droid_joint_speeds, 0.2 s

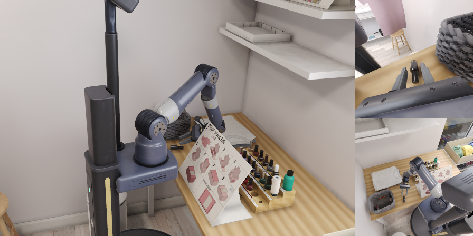R joints -15 69 83 42 79 9, 345 233 66, -71 49 -50, 47 87 19, 36. Torso joints 534. Base. Camera -482 -1271 1034, 42 80 -44, 89 -45 4

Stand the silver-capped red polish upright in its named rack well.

[-0.02, -0.02, 0.05, 0.09, 0.08, -0.71, 0.67, 0.000, 0.000, 0.000, 0.00]
